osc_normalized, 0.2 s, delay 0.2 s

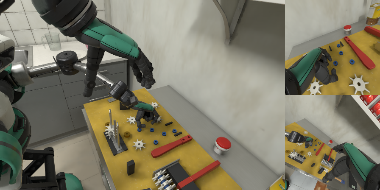R 394 -303 434, 0 0 -100, 100 0 0, 96, tips 15 -12 123, 21 106 124, 4 106 125, -13 107 122, -28 104 102. L 585 -166 81, 0 -37 -93, -100 0 0, 16, tips 17 -25 107, 17 -69 108, 7 -43 75, -10 -40 66, -21 -39 60. Base. Camera 299 -564 613, 42 69 -59, 87 -49 6

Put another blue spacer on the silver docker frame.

[0.000, 0.000, 0.000, 0.000, 0.000, 0.000, -1.00, 0.000, 0.000, 0.000, 0.000, 0.000, 0.000, 0.000, 0.000, 0.000, 0.000, 0.000, 0.000, 0.000, 0.000, 0.000, 0.065, -0.048, -0.100, 0.000, 0.000, 0.000, 0.66, 0.000, 0.000, 0.000, 0.000, 0.000, 0.000, 0.000, 0.000, 0.000, 0.000, 0.000, 0.000, 0.000, 0.000, 0.000, 0.000, 0.000, 0.000]
